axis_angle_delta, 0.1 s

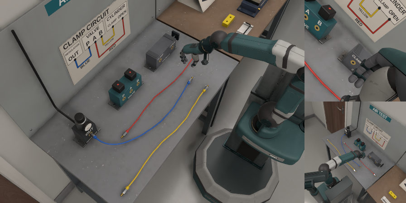R 70 -435 163, -1 1 -100, 1 -100 -1, 27, tips 15 26 124, 21 67 125, 4 68 125. Base. Camera 887 -36 1238, -42 -32 -85, -59 80 -1

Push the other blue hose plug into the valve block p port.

position: 0.0 0.0 0.3; rotation: -0.34 -0.66 -0.67 1.5; gripper: 2.7; thumb: 0.0 0.0 0.0; index: 0.0 0.0 0.1; middle: 0.0 -0.1 0.0
base: 0.0 0.0 0.0
